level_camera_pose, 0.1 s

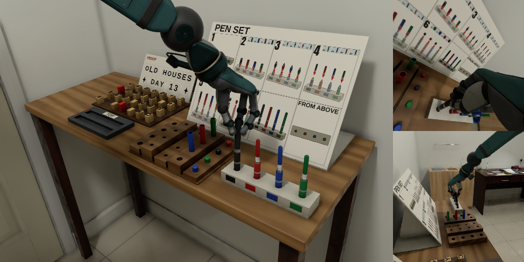R 63 338 611, 0 98 -17, 91 7 41, 2, tips 16 37 124, 24 51 126, 6 56 125. Camera 1257, -3 48 87, 100 7 0
R516584403500598483591507541002t500500500i500500500m500500500

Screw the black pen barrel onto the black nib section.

R518585402490598485593514535000t500511497i499498499m499493497
